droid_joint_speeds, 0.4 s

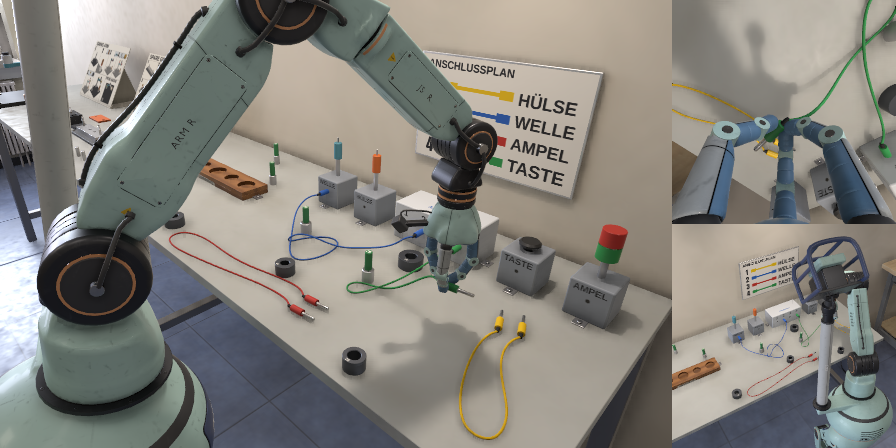R joints 2 26 98 0 48 -43, 496 -21 104, 0 0 -100, 75 66 0, 5, tips 0 -16 146, 6 5 144, -5 6 143. Torso joints 280. Base. Camera 27 -573 574, 38 81 -46, 91 -42 0

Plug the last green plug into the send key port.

[-0.02, 0.15, -0.45, -0.01, 0.26, -1.20, 0.83, 0.000, 0.004, -0.005, -0.005, -0.003, -0.010, 0.006, -0.004, -0.010, 0.000, 0.000, 0.000, 0.000]
